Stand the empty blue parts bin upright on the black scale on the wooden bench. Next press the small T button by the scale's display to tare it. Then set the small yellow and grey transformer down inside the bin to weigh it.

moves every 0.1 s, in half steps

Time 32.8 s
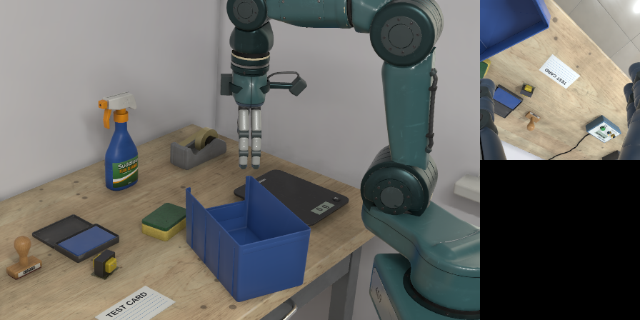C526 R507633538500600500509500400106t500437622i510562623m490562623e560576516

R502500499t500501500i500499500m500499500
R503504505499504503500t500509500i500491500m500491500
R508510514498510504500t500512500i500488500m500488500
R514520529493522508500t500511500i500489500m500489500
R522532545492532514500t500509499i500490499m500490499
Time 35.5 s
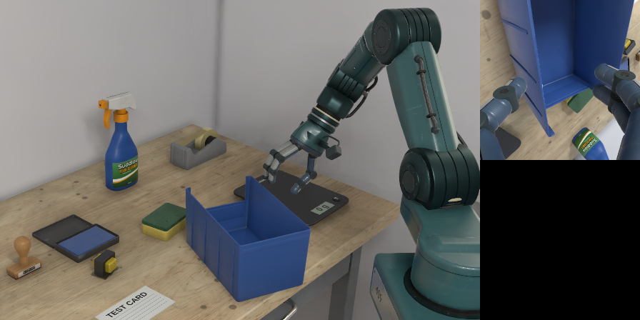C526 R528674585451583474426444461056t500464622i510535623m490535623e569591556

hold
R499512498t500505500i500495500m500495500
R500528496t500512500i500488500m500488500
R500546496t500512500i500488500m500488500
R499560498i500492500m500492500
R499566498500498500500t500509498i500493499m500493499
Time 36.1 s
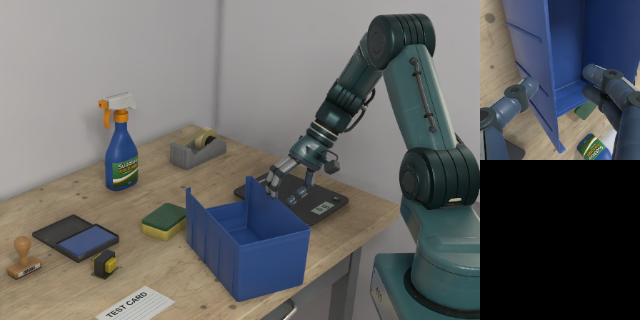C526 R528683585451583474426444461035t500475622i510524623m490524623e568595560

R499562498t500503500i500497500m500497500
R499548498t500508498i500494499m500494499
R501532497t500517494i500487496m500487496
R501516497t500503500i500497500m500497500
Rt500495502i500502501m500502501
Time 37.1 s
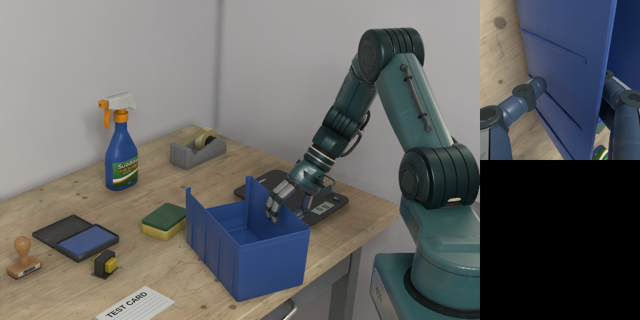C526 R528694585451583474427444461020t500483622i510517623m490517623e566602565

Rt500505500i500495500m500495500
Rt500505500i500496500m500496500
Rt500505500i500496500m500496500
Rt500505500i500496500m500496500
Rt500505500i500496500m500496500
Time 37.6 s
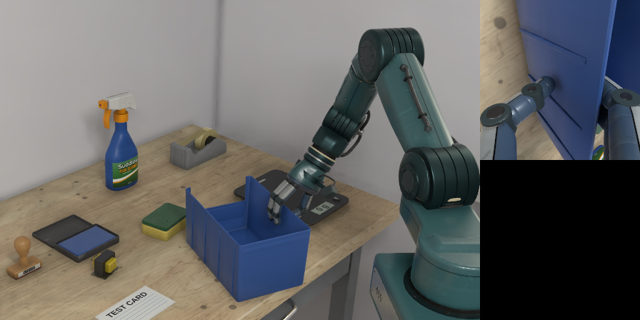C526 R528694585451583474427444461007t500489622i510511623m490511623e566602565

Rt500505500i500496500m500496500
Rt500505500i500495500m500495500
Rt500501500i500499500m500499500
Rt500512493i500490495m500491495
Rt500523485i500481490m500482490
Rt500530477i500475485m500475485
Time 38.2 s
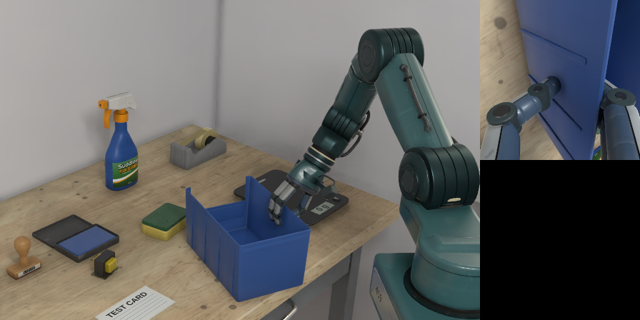C526 R528694585451583474427444461000t500495621i510508623m490508622e566602565

R499496498
R499486498t500527480
R499472498
R498454497
R501442497
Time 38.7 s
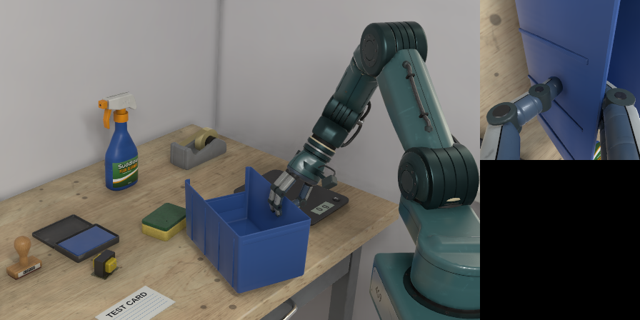C526 R527687585452583474426445461000t500496620i510507623m490507622e566598563

R501450497
R502466499
R501482497
hold
hold
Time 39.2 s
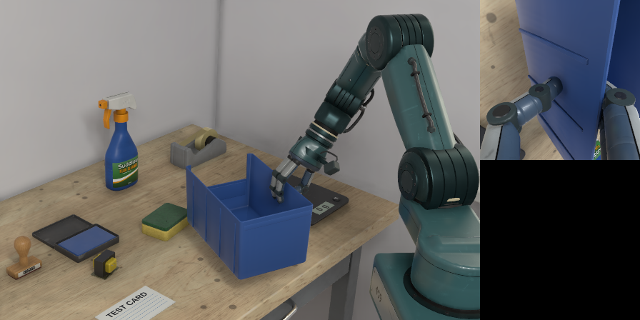C526 R528681585452583474426445461000t500496620i510507623m490507622e568594559

R499498498499500503500
hold
hold
R506494510498506501500
R511490523499514498500
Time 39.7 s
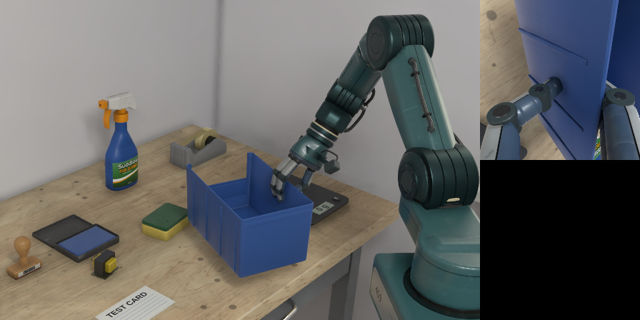C526 R528681587451583475425445463000t500496620i510507622m490507622e568594560

R521486543501524497500t500526481i500476485
R527484558502532496500
R533486569502536496500
R532486571501538497500
R532488574501540497500
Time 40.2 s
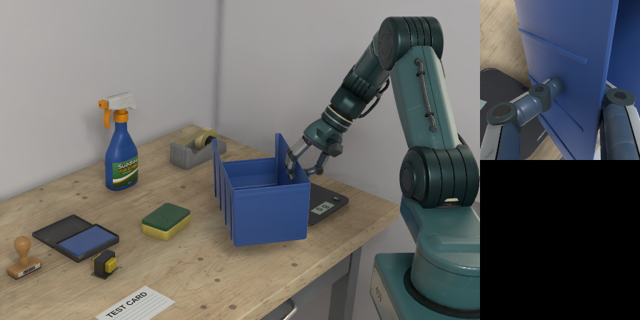C526 R536678604449586491415449487000t500496620i510507622m490507622e573595562

R531492572502540499500
R532494571501540502500
R533496573502540503500t500525482m500476485
R533498573503540505500
R533500573503538505500
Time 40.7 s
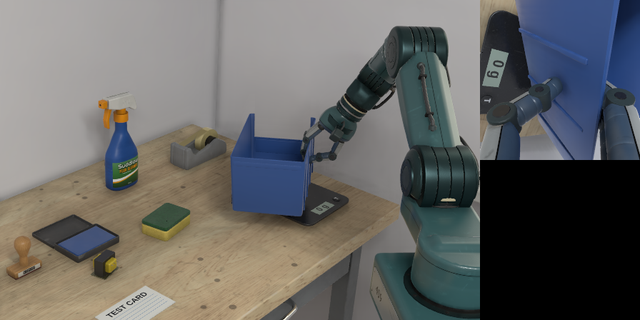C526 R545678624449585511417448518000t500496620i510507622m490507622e577601567

R532508571502538508500
R529518566502536508500
R518536543503524505500
R507548517502510503500
R500542500
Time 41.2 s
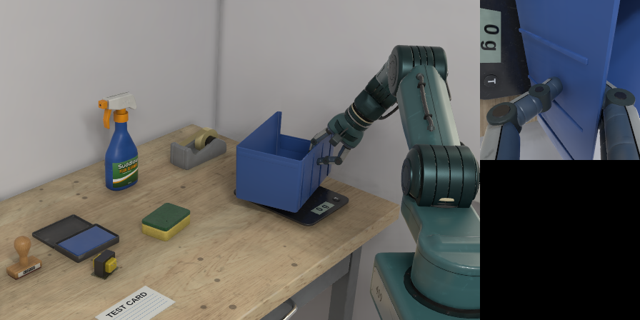C526 R551685637449583522424445535000t500496620i510507622m490507622e580611573

R498528497
R498514497
hold
hold
R500496496
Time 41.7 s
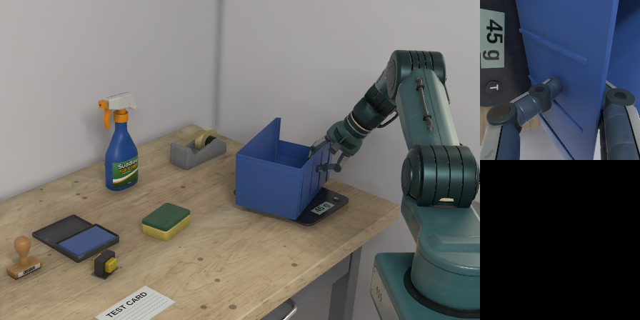C526 R550690637449583522424444534000t500496620i510507622m490507622e580613574

R500496496503500501500
hold
hold
R496500498t500519488i500481489m500481489
Rt500507497i500493497m500493497
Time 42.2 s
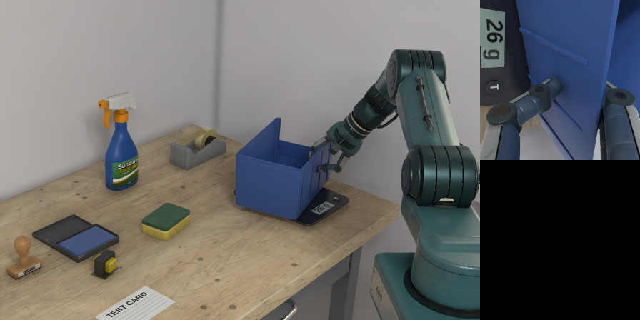C526 R550690637449583523424444534000t500495620i510507622m490507622e580613574

R498500497t500499500i500501500m500501500
Rt500498500i500502500m500502500
Rt500497500i500503500m500503500
R498498497t500496500i500503500m500503500
R498486497t500485501i500513500m500513500
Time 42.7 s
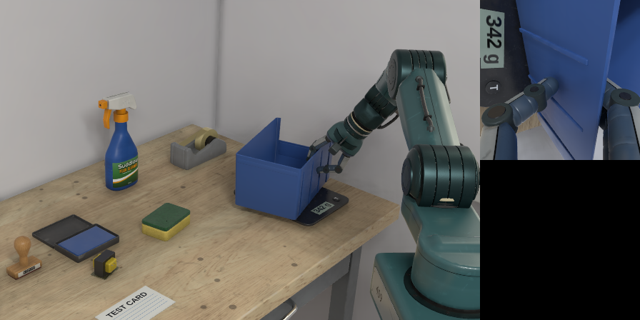C526 R550690637449583523424444534006t500491621i510511623m490511623e580613574

R500470496t500483501i500513500m500513500
R501446495t500487501
R508432493i500505500
R531446482
R552470474
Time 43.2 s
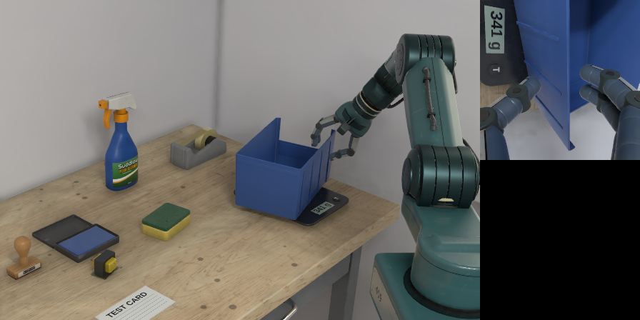C526 R555677634449583523424444534032t500476622i510523623m490523623e582605570

R550488475t500499500
R532496484
R514500492
R502500496
hold
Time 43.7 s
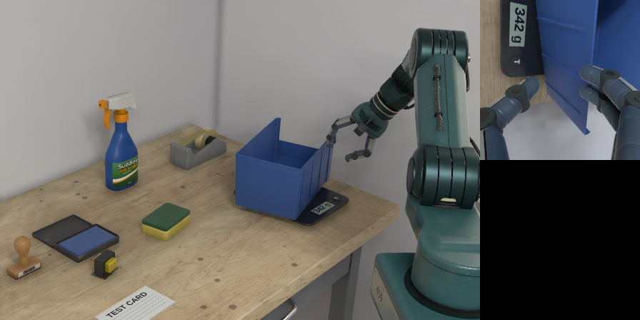C526 R561676632449583523425444534033t500476622i510523623m490524623e587602568

hold
R501512502500504500500t500504500i500496500m500496500
R500526507500508500500i500495500
R497546515501512502500t500504500m500496500
R499564522502518503500t500504500i500495500m500496500
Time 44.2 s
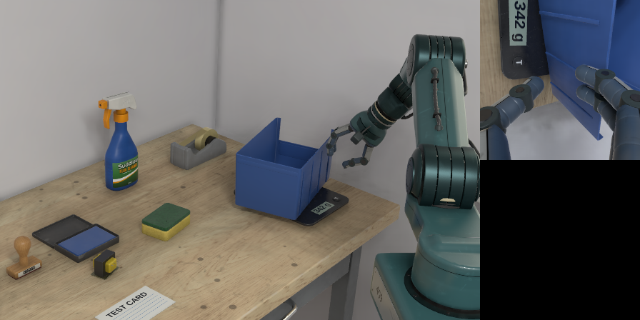C526 R562684634449582526427443539026t500479622i510519623m490520623e586605570

R499578526503522505500t500504500m500496500
R499582526505522504500m500498500
R498576517504516502500t500511496i500491497m500492497
R500560507503510501500t500502500i500498500m500498500
R498542501t500508497i500493498m500493498
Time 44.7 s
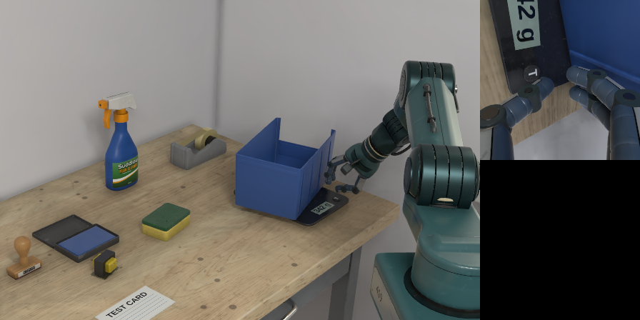C526 R562703640452580535435440547012t500487620i510512622m490514622e586619575

R498528497t500496502i500504501m500502501
R498520497m500502501
R497516499
hold
R498504497t500496502
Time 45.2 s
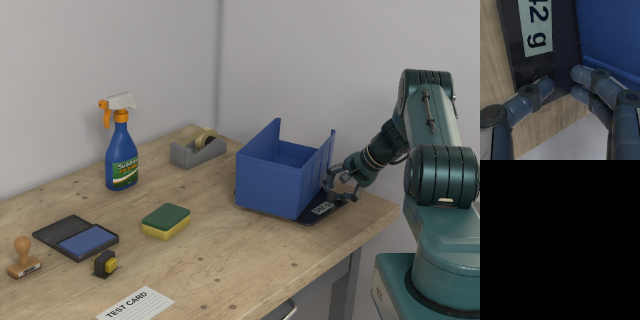C526 R562707640452580536435440547013t500488620i510516623m490516623e586623576

Rt500494502
Rt500493503
R496500498t500487503i500504501m500504501
R501486497t500476502i500513500m500513500
R508468493t500464500i500521500m500521500
R529448483t500456496i500525500m500525500
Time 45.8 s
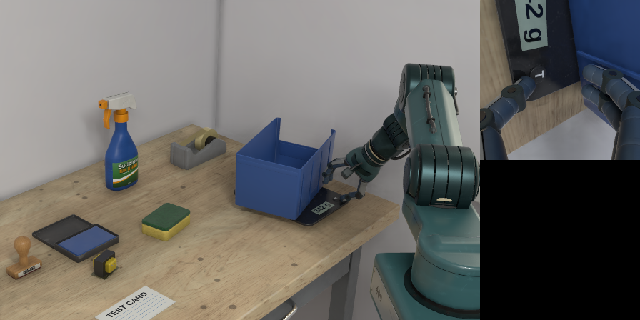C526 R563702639452580536435440547050t500465623i510529623m490529623e586620576

R543430470498502501500
R528416453495506503500t500492499
R504408442490512506500t500507502
R479408436486516508500t500512503
R463414433485518506500
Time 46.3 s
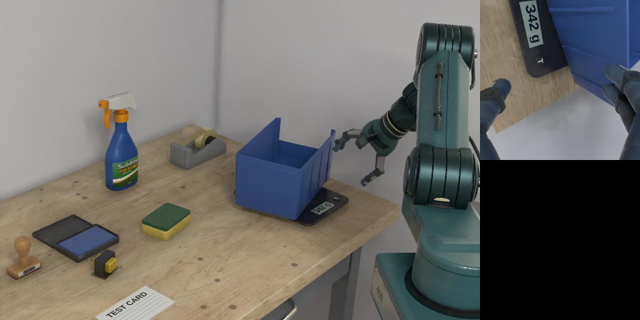C526 R566680626452580535443441558077t500452622i510544623m490543623e588599565

R449420432483520507500
R438428434482522508500
R423444436480522509500
R411462438480524509500
R401478444482524508500
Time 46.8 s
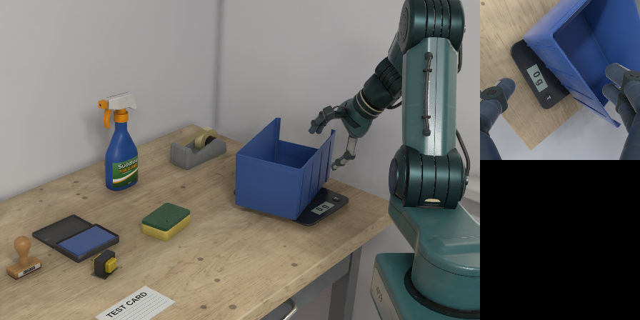C526 R548666610453582532462448577075t500455622i510544623m490544623e576584548

R395490447482522508500
R395498450484522509500
R397500454484522509500
R397498454483522507500
R396498452483522507500
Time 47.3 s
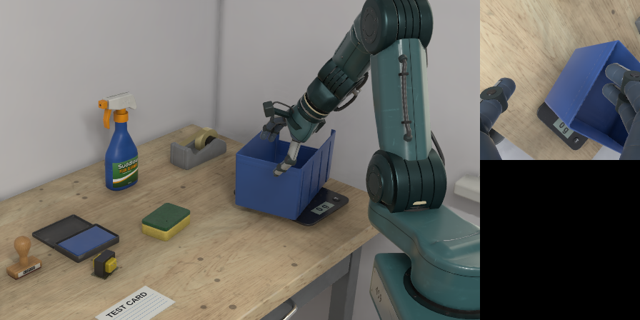C526 R520665598453583529483459589075t500455622i510544623m490544623e561581540

R396498452483524507500
R397500454483524507500
R395500455483524507500
R395500455483524507500
R398498455485524506500
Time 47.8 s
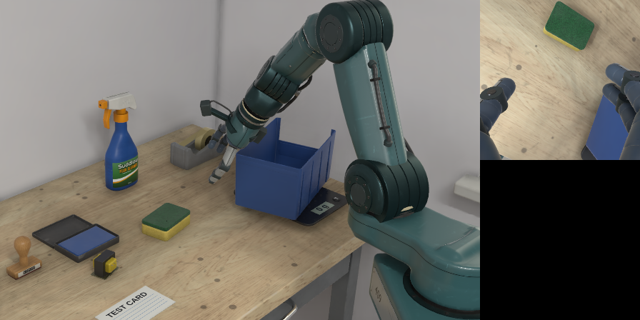C526 R492666587454585527505473596075t500455622i510544623m490544623e545583533

R400498456485524506500
R399502454483524507500
R399510454483524507500
R404526454485524506500
R410542453485524506500
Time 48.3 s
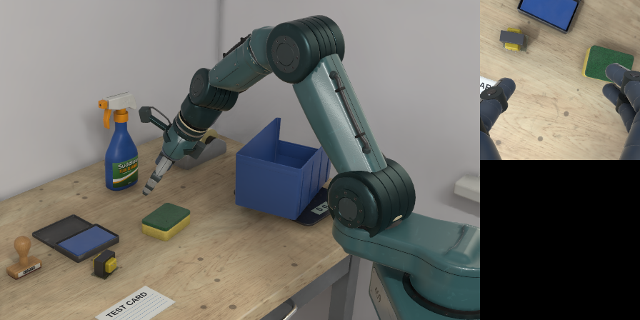C526 R465670575455586524527487596075t500455622i510544623m490544623e527589527

R419558457488522507500
R428570461488520507500
R439574464490518506500
R449570467491514505500
R463554475493510504500
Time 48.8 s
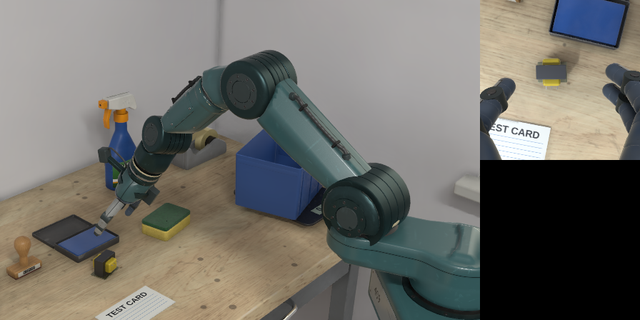C526 R447688566455587522542498591075t500455622i510544623m490544623e511603526

R477534484495508503500
R491514492
hold
hold
hold
R502500499
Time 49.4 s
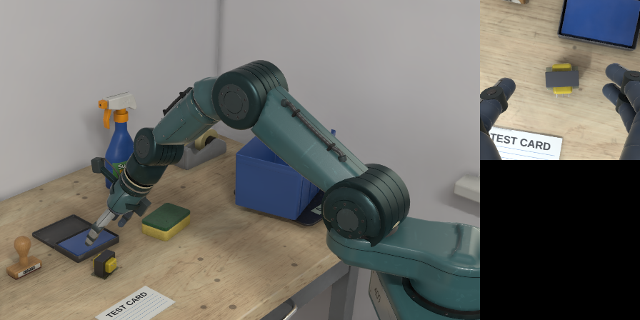C526 R445691564455587522544500590075t500455622i510544623m490544623e508607525

R502508499t500507500i500495500m500496500
R502522499t500510500
R502544499i500495500m500496500
R502566499t500501500i500495500m500495500
R502566499t500499500i500495500
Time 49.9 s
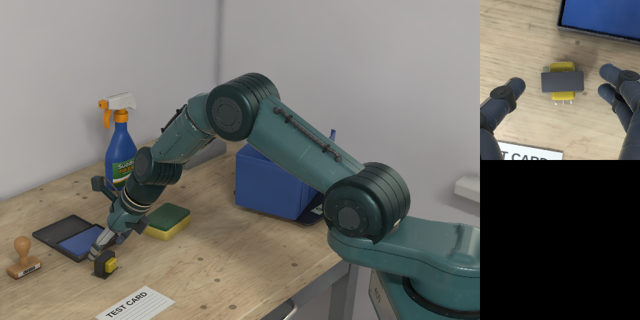C526 R445703564455587522544500590061t500462622i510538623m490539623e505613527

R502552499t500499500m500495500
R502530499t500501500
R503512498t500499500i500499500m500500499
Rt500505500i500495500m500495500
Rt500502500i500499500m500499500
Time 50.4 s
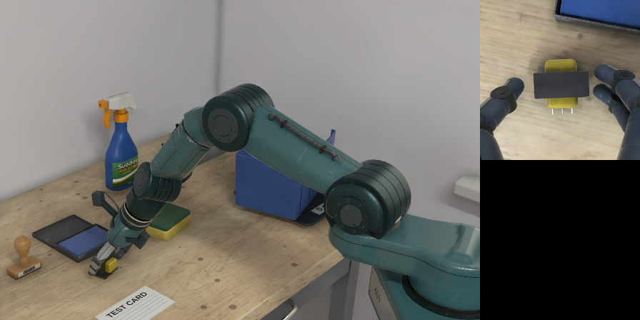C526 R445709564455587522544500590056t500463622i510533623m490534623e504618529

Rt500506500i500496500m500496500
Rt500501500i500502500m500501500
Rt500499500
R504498500t500498500
R506498499
hold
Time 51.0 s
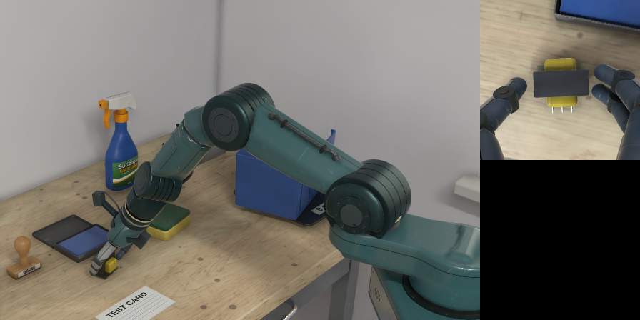C526 R445709564455587522544500590056t500464622i510534623m490534623e504618530

hold
hold
R501500502t500508500i500492500m500492500
Rt500512500i500488500m500488500
Rt500512500i500488500m500488500
R502500499t500503500i500499500m500499500
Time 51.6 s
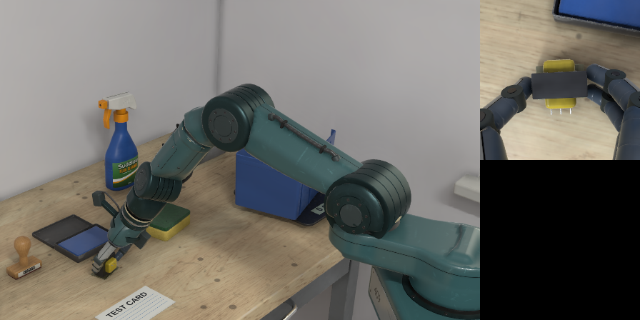C526 R445709565455587522544500590039t500473622i510526623m490526623e504618530

Rt500510497i500493498m500493498
R502496499t500523492i500483495m500483495
R502486499t500534484i500473490m500473490
R503472498t500532485
R503456498t500533484i500472490m500472490
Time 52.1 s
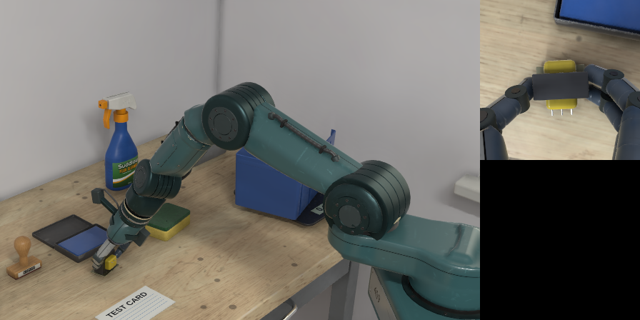C526 R445706565455587522544500590036t500476621i510525623m490526623e504616529

R504444500
R503450498t500532485
R505464497
R503482498
R503492501
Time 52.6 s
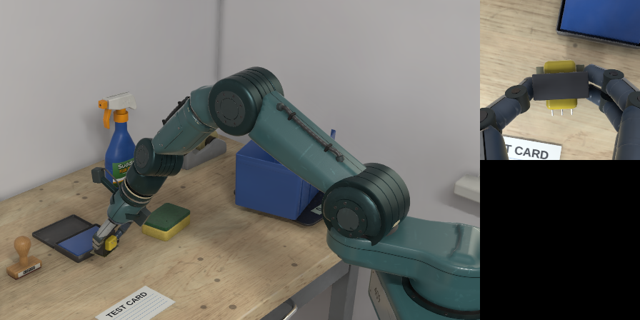C526 R445696565455587522544500590035t500476621i510525623m490525623e506610526

hold
hold
R509484504500502500500
R518466511499504498500
R527442523499508498500
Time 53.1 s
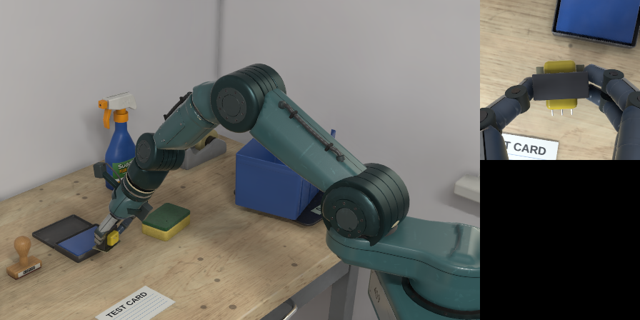C526 R446693566456587522545500589035t500476621i510525623m490525623e508608526

R537424532499512498500
R547416542498516497500
R556418548498518497500
R565428560496520498500
R570442565496522498500
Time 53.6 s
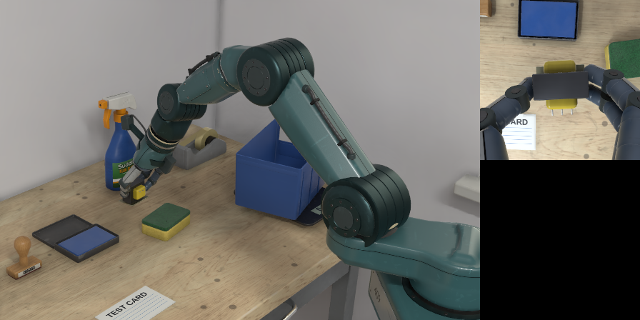C526 R459674578461588526558501582035t500476621i510525623m490525623e518597527

R575458572498526497500
R577472573498526497500
R581486576499526498500
R581494576501528497500
R582498577501528497500
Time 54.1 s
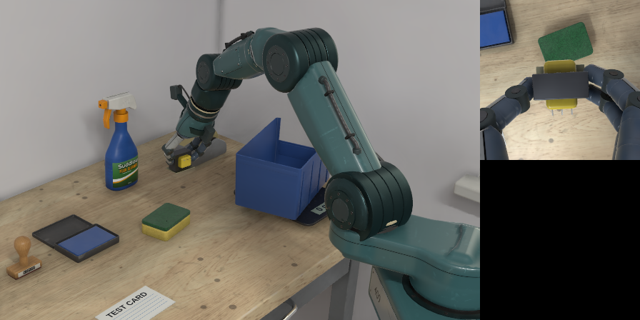C526 R480668598471590533576501565035t500476621i510525623m490525623e526595535

R579496577501528497500
R579496577502528499500
R580498574503528501500
R581498576503528501500
R581498576503526501500
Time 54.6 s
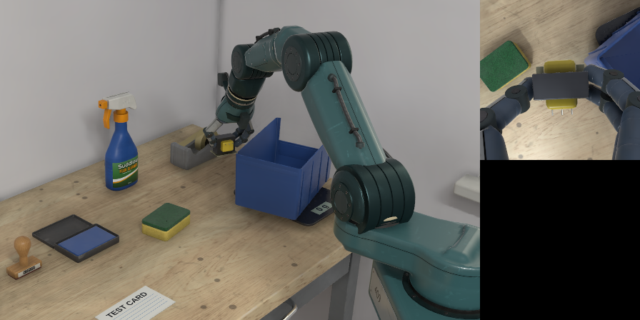C526 R501668619481590540590500544035t500476621i510525623m490525623e534600546

R581496576503526501500
R582496577505528501500
R582498577505528501500
R578502575505526501500
R572518569505524501500
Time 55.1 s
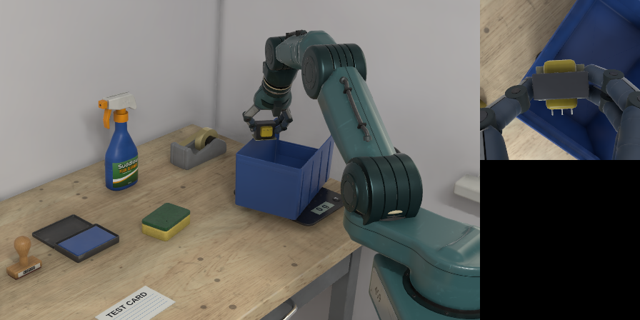C526 R522668640491588546598499521035t500476621i510525623m490525623e543609559

R563540556505520501500
R541564534505514501500
R521578516
R505586501
R501588497
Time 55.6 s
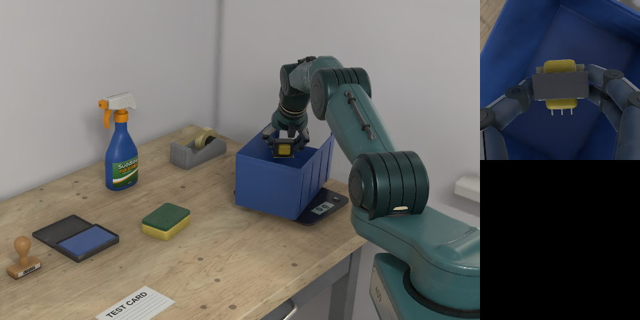C526 R532683649495587550599500510035t500476621i510525623m490525623e547622566

R500582496
R501570495
R501550495
R501532495
R501514497
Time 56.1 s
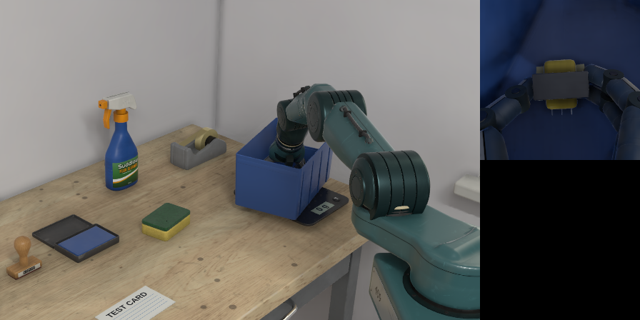C526 R532703649495587550599500510035t500476621i510525623m490525623e547632568

R501502497
hold
hold
hold
hold
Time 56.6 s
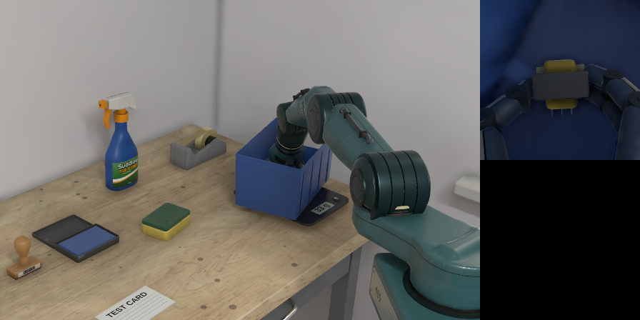C526 R532703649495587550599500510035t500476621i510525623m490525623e547633568

hold
R500496496
hold
hold
hold
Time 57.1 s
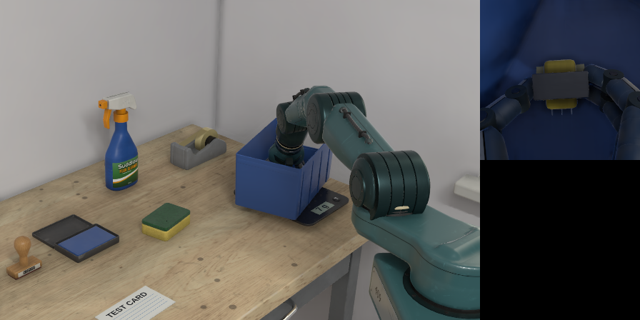C526 R531703649495587550599500510035t500476621i510525623m490525623e547632568

R502500499t500517494i500485496m500485496
Rt500499500i500499500m500499500
R501500497t500499500i500501500m500501500
Rt500498500i500503500m500503500
Rt500498500i500504500m500504500
